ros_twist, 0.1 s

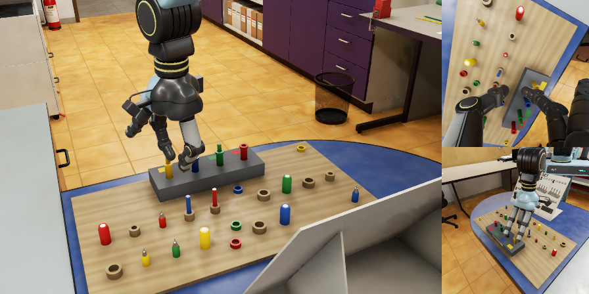R 704 -213 135, 6 -3 -100, 94 -34 7, 22, tips 0 -24 176, 30 122 159, 0 22 178, -30 125 157. Camera 254 378 566, 44 -75 -49, -87 -49 -3

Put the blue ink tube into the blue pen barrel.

twist: {linear: {x: -0.091, y: 0.056, z: -0.010}, angular: {x: -0.05, y: -0.09, z: 0.73}}
gripper: {position: 0.023}
thumb: {thumb_x: 0.000, thumb_y: 0.000, thumb_z: 0.000}
index: {index_x: 0.000, index_y: 0.010, index_z: -0.010}
middle: {middle_x: 0.000, middle_y: 0.000, middle_z: 0.000}
ring: {ring_x: 0.000, ring_y: 0.000, ring_z: 0.000}
